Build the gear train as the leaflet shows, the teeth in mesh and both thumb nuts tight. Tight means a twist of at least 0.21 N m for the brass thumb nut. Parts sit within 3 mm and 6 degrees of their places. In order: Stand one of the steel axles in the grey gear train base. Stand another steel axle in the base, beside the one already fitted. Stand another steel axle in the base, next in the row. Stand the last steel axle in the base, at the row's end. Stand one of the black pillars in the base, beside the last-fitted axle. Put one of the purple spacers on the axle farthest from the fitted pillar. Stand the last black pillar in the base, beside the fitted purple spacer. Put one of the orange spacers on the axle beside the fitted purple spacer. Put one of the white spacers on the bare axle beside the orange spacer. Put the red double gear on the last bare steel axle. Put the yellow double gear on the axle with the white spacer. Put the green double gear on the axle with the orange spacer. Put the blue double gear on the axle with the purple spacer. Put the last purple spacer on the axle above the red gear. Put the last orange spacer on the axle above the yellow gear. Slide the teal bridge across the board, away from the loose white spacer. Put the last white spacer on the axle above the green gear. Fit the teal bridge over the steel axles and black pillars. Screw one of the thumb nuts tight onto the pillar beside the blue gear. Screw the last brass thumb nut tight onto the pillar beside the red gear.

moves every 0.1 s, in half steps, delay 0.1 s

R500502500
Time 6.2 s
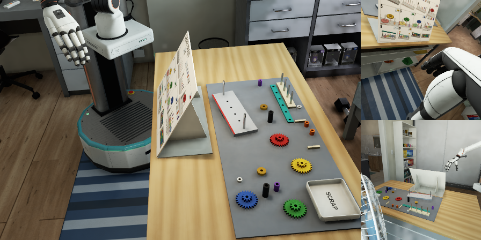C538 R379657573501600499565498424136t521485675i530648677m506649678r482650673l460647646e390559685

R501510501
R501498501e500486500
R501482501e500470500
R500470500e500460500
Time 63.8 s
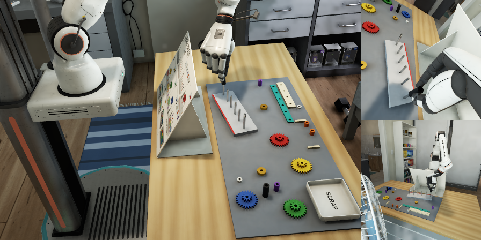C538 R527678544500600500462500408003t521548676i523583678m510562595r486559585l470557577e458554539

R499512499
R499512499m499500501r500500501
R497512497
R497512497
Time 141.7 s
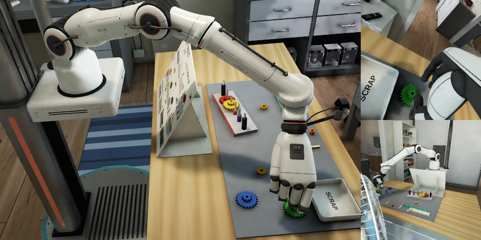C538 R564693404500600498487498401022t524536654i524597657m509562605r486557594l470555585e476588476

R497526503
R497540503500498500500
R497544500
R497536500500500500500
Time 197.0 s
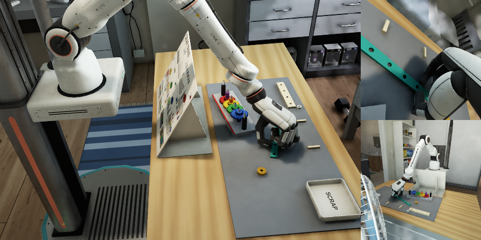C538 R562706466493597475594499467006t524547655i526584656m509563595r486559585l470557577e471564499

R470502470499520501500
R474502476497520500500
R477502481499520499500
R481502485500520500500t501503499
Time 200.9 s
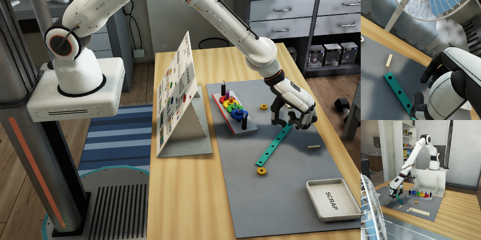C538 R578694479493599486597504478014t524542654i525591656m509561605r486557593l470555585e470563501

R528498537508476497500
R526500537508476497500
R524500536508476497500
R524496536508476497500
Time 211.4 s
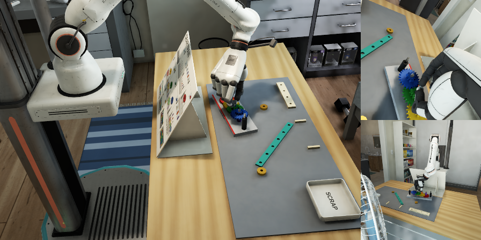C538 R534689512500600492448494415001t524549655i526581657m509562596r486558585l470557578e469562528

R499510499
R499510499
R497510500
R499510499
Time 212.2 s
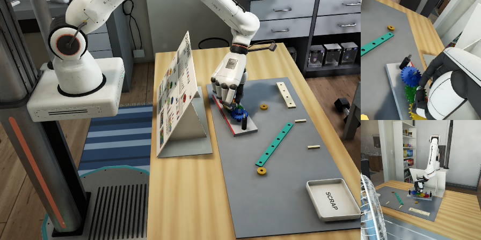C538 R535693512500600492448494415002t524549655i526581657m509562596r486558585l470557578e470564528

Rt500498500i500502500
Rt501497500i500502500
Rt500496500i499504500
Rt500496500i499506500m500500503r500500503l500500502
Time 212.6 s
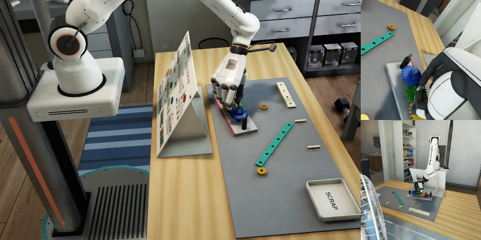C538 R535694512500600492448494415005t524546655i526584657m509562596r486558585l470557578e470564528

Rt500498500i499505499m500500506r500500504
Rm499500507r500501505l500500504
R499498499m499499504r500500503
R499482499t500501500m500500503r500500503l500500502
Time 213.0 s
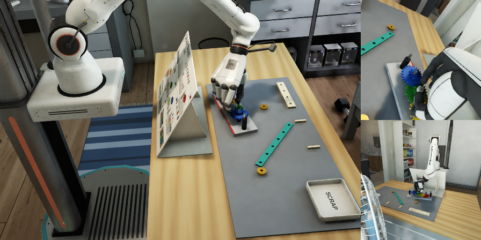C538 R535694512500600492448494415011t524544655i525590657m509561603r486559590l469557581e470564528

R501462496500498500500i500499500l501499502
R508454486500488500500m500501502r500499502
R517458475501476501500
R523476469501468501500r500499501l500499501
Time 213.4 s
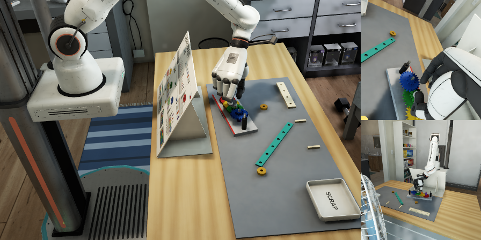C538 R536686510501600493453494412010t524544655i525589657m509561605r486558593l470556584e467560527

R525494466500464500500
R528502466500462500500
R527502468499464501500
R527500468500464500500
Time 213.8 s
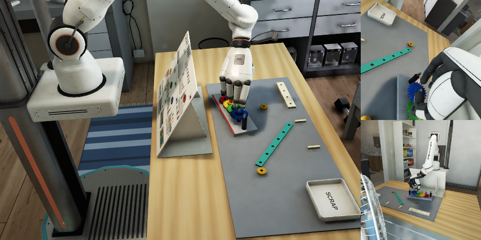C538 R542684503501600494479495402010t524544655i525589657m509562605r486557593l469555584e465556524

R527502468500464500500t500497500i500502500
R524502468500462500500t500494500i500505500
R525502466500462500500i499505500
R527500468501464499500
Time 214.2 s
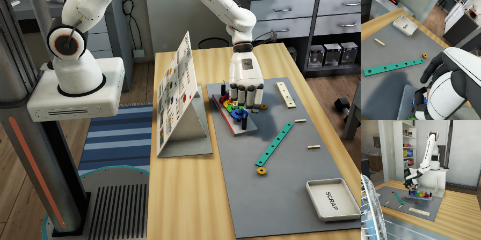C538 R548684497501600495507495400016t524540655i525593657m509562605r486557593l469555584e463554521

R527502468501464499500
R525502466500462500500
R525500466500464500500
R527500465501464499500
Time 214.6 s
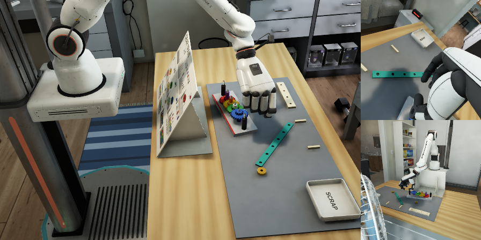C538 R554684490501600496535496406018t524539655i524595657m509562605r486557593l469555584e462552516

R527502465501464499500
R527500465501462499500
R525498466501464499500
R525500466501464499500
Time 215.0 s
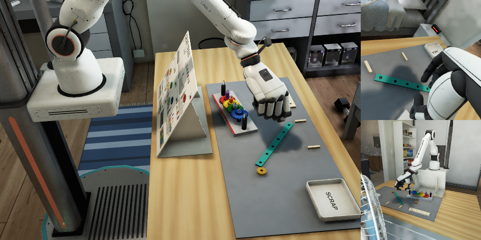C538 R560684483501600498560498420019t524539655i524595657m509562605r486557593l469555584e461551510

R527504468501464499500
R524528471501468499500
R519552474501474499500
R509558484501484499500
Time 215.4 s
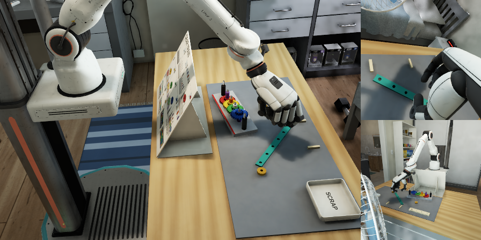C538 R565688476500600498578499437019t524539655i524595657m509562605r486557593l469555584e462552503

R503546494
R500526500
hold
hold
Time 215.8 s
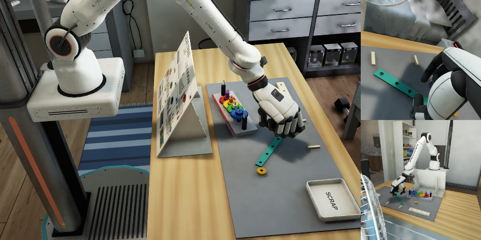C538 R567696475501600499581499441019t524539655i524595657m509562605r486557593l469555584e466558500

R497502500
hold
hold
R497504500
R496504502
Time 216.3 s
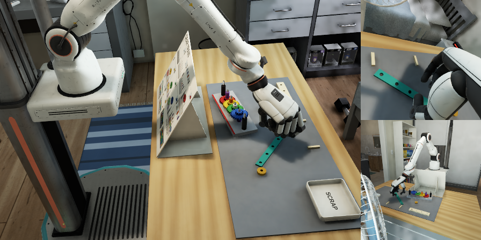C538 R567696475501600499581498441019t524539655i524595657m509562605r486557593l469555584e466558501

hold
hold
hold
R497512500
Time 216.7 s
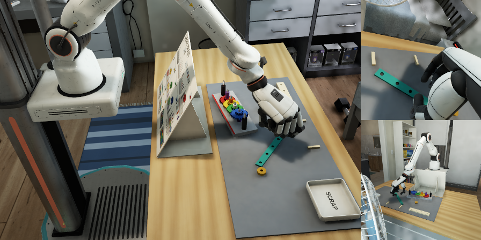C538 R566696475501600499581498441019t524539655i524595657m509562605r486557593l469555584e466558501

R499524501
R499536501
R499540501
R497538500
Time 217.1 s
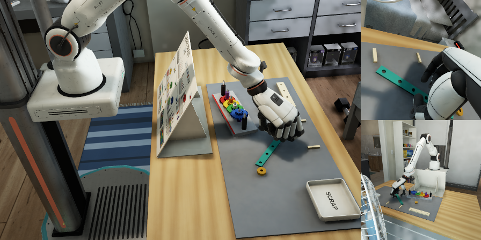C538 R567702475501600499581499441019t524539655i524595657m509562605r486557593l469555584e469560500

R499526499t500506500i500497500
R499514499t500508500i501495500
R497508500i501495500
Rt500502500i501495500
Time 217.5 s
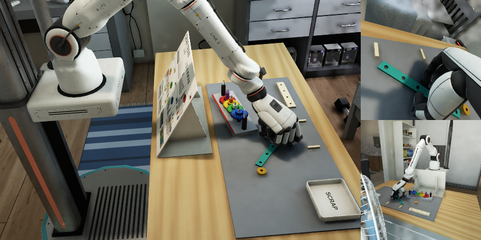C538 R567707475501600499581498441010t524546655i525591657m509562605r486557593l469555584e471564500

R497506500i500495500
Rt500495500i500495500
Rt500495500i500495500
Ri501495500
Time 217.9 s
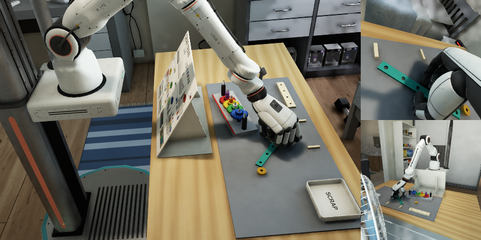C538 R567707475501600499581498441010t524543655i525587657m509562605r486557593l469555584e471564500

Ri501495500
Ri500495500
Ri500495500
Rt500504499i500499499
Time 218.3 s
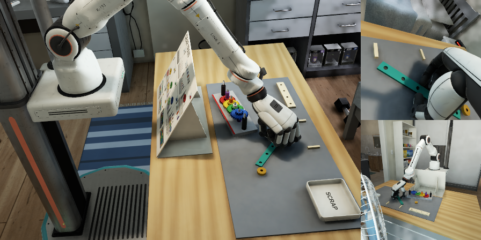C538 R567707475501600499581498441010t524541655i525583657m509562605r486557593l469555584e471564500

Rt501507499i501497499m500500497r500500497l501501497
Ri501497499m500499495r500500496l501501496
Ri500497499r500500496
Rm500500495r500500496l501501496
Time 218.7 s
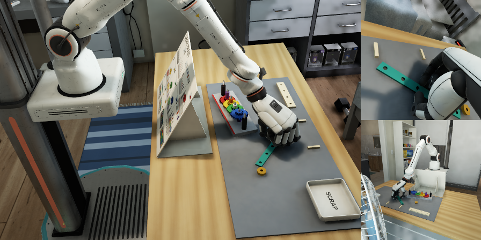C538 R567707475501600499581498441006t524544655i526582656m509561601r486557590l470556581e471564500

Rm500500495r500500496
Rr500501496l500501497
Rm500501496r500501497l500501497
hold
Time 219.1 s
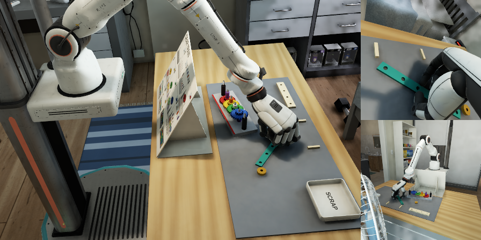C538 R567707475501600499581498441006t524544655i526582656m509561595r486558585l470557577e471564500

Rm500501498r499502498
R497492500
R497472500
R497442500t500505499i501496499m500501499r500501499
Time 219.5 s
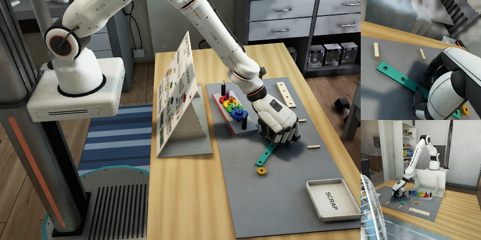C538 R567706475501600499581499441007t524544655i526582656m509562593r486559583l470558575e471564500

R497418500500502500500
R492416506500512500500
R484428515500526500500
R478454524500534503500
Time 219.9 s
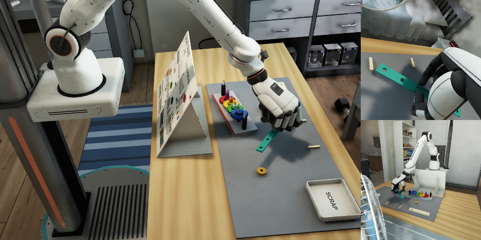C538 R566689476502600499577498436006t524545655i526582657m509563593r486560583l470558575e464555502

R477480525500536503500
R478494524500536503500
R478498524500538503500
R478498524500538503500
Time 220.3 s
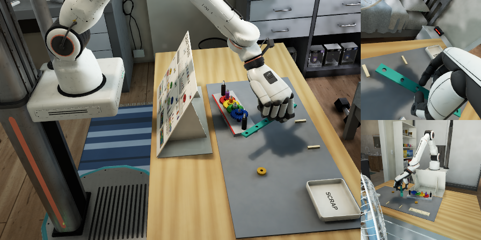C538 R562684481501600499557498418006t524545655i526582657m509563593r486560583l470558575e461551507

R478500524499538501500
R480498525499538501500
R481498526501538501500
R480498525501536501500
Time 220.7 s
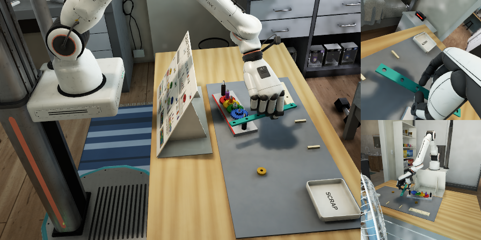C538 R558683486501600498531498405006t524545655i526582657m509563593r486560583l470558575e463553512

R477500525500536503500
R480498525500538503500
R481496523500538503500
R480498522500536503500
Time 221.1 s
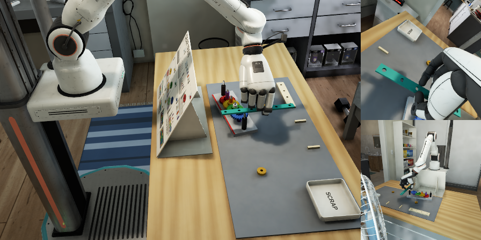C538 R554682491500600498503498400006t524545655i526582657m509563593r486560583l470558575e465555516

R480500522500536500500
R478500521500538500500
R477498522501538501500
R478498524501536501500
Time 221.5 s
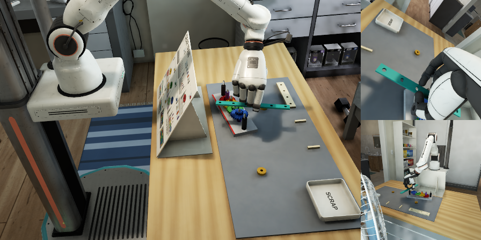C538 R550682495500600498476498403006t524545655i526582657m509563593r486560583l470558575e468559519

R478498524501536501500
R478500524501538501500
R481498521501538501500
R480498522501538501500
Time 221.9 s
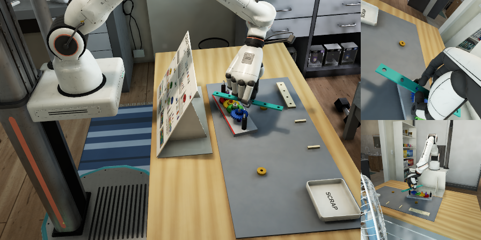C538 R546681501500600498450499414006t524545655i526582657m509563593r486560583l470558575e470562520

R480498522501536501500
R480498522501536501500
R480500522501538501500
R480500522501538501500
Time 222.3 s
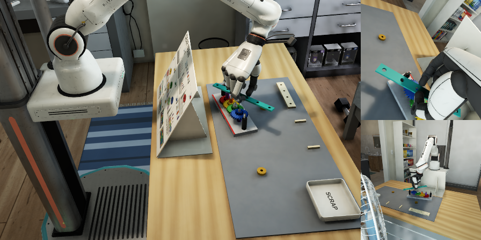C538 R542680505499600499428498431006t524545655i526582657m509563593r486560583l470558575e472565521

R480498522501536501500
R478498521501536501500
R478498521500536500500
R480500519500536500500
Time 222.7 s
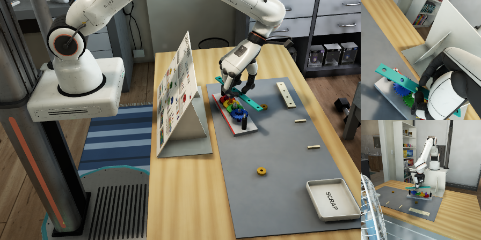C538 R537679511499600499410498457006t524545655i526582657m509563593r486560583l470558575e473567520

R481502518503532500500
R485514513503524500500
R490528507501514501500
R494526503501506501500
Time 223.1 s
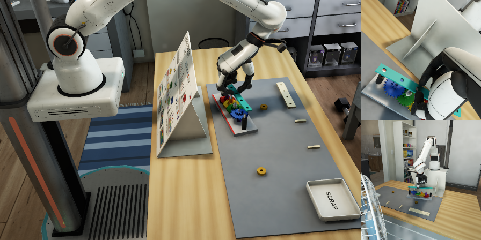C538 R534681514499600499403498474006t524545655i526582657m509563593r486560583l470558575e474567519

R499512499
hold
hold
hold
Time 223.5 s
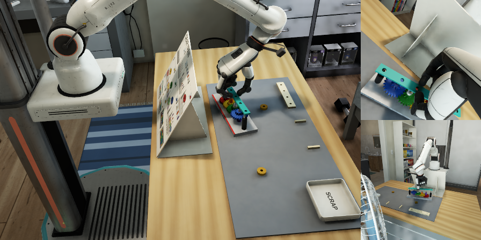C538 R534684514498600500403498475006t524545655i526582657m509563593r486560583l470558575e475569519

hold
R497502500500500497500
R496502499500506492500
R494502497500508489500
R497504497
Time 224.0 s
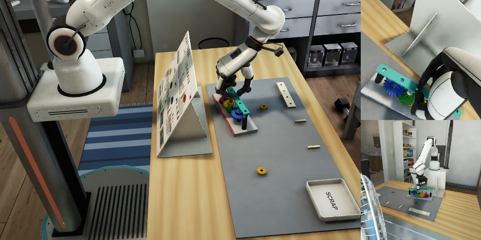C538 R534684514502600499402502478006t524545655i526582657m509563593r486560583l470558575e474568519

R499508499500502497500
R497510500
R497508500
R499508499
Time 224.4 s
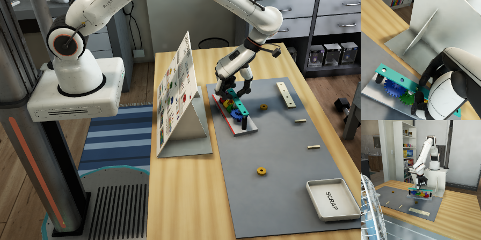C538 R534685514504600499402504479006t524545655i526582657m509563593r486560583l470558575e473566518

R499508499
R499510499
R497510500
R497510500
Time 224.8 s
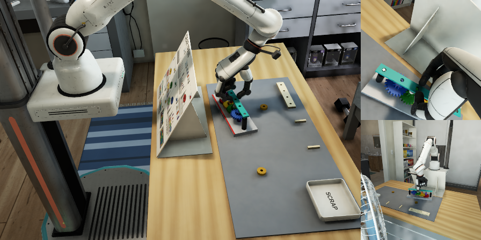C538 R534687514504600499402504479006t524545655i526582657m509563593r486560583l470558575e474567518

R497508500
R499510499
R499510499
R499510499
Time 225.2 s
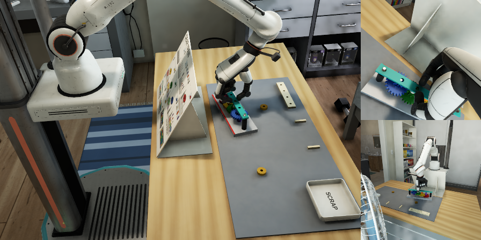C538 R534689514504600499402504479006t524545655i526582657m509563593r486560583l470558575e475568518

R499508501t501503499i500498499
R499508501t500501500i500499500
R497506500t500499500i500501500
R499504499t500498500i500502500
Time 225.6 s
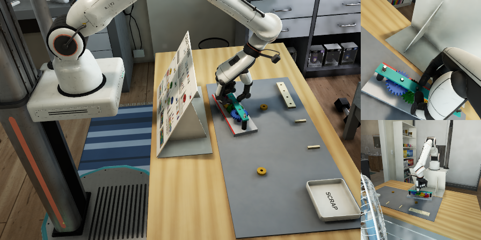C538 R534691514504600499402504479007t524545656i526582657m509563593r486560583l470558575e475569519

Rt500497500i500503500
Rt500497500i500503500
Rt500494500i499509500m500499504r500499503l500499502
Rt499493500i498510499m500499508r500498506l500498506
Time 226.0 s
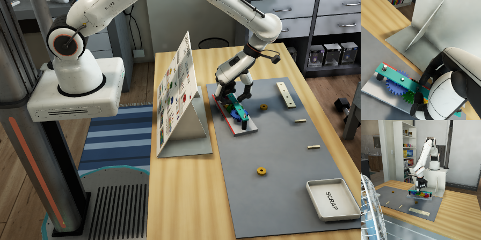C538 R534691514504600499402504479011t524542655i526585657m509563593r486560583l470558575e475569519

Rt500497499m500499509r500498506
Rm500500507r500499507l501499505
R499500499m500500505r500499504
Rt500501500r500500503l501500503
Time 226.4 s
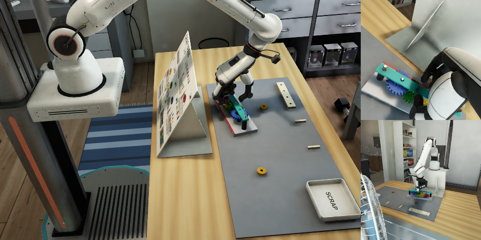C538 R534691514504600499402504479020t524538655i524595656m509562603r486558591l470555582e475569519

Rr500500502
hold
hold
R498488496
R498470493500498500500
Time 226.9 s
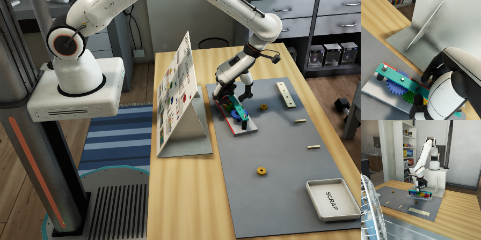C538 R534691514504600499402504479019t524538655i524595656m509562605r486557594l470555584e475569519

R502464469500492500500
R507474439499484501500
R513488415500478503500
R519502403500476503500
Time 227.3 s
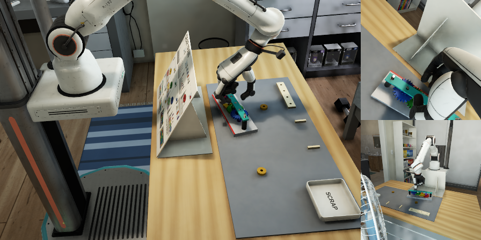C538 R535684505504600500404504471019t524538655i524595656m509562605r486557594l470555584e473566516

R516508397497476503500
R514510396497474503500t500499500i500501500
R514510396497474500500t500497500i500503500
R514512396497474500500
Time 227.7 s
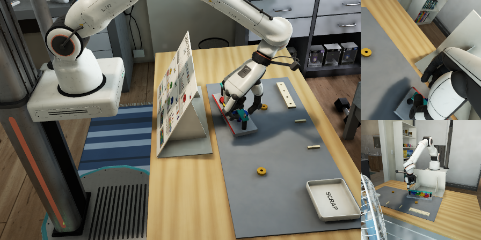C538 R540685481501600501413502451021t524537655i524596656m509562605r486557594l470555584e475568506

R515514395496474502500
R515514395496472502500
R517512396497472500500
R518512395497474500500
